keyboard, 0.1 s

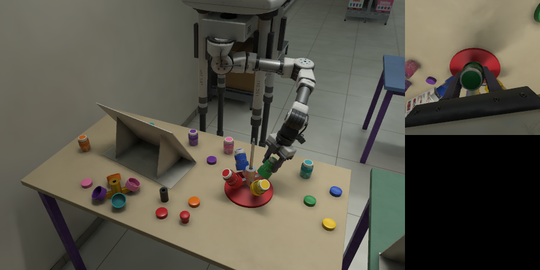R 259 821 908, -31 95 -3, 53 14 -83, 47. Base. Camera 926, -1 59 81, 100 2 0

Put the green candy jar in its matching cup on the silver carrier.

> z15
